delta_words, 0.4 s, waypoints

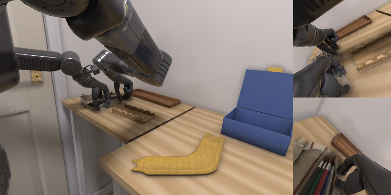R -111 259 794, 7 100 -5, 68 -1 74, 14, tips 15 33 124, 23 61 124, 6 65 125, -9 40 65, -21 39 58. L -187 258 672, 10 99 -4, -51 2 -86, 27, tips 15 -25 125, 24 -67 126, 7 -68 125, -10 -40 66, -21 -39 60. Base. Camera 273, 1 30 95, 100 -3 0

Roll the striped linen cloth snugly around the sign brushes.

R left 2 down 5 near 2 tipnear 1 close 5t501505498i500498500m500496498r499500499l501500499 L down 6 tipaway 0 close 11t500495499i500507499m500505500r500500501l500500500 B500500500
